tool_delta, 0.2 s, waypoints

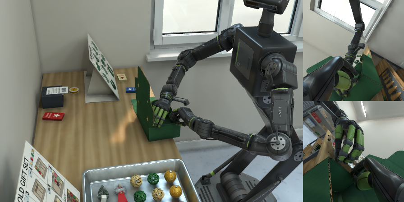R 51 911 1329, -38 72 -58, -1 -63 -77, 0, tips 11 52 118, 22 60 126, 5 63 126, -12 52 121, -27 54 109. L 141 895 1339, -53 72 45, 11 58 -81, 4, tips 15 -38 124, 21 -57 126, 4 -56 126, -12 -57 121, -27 -59 109. Base. Camera 1791, 1 51 86, 100 -2 0

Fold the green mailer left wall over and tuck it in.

R506487512504502500500t509523485i497475488m500483493r500500500l500499500 L500501501500500500501t501501500i500499500m500500500r500499500l500499500 B500500500
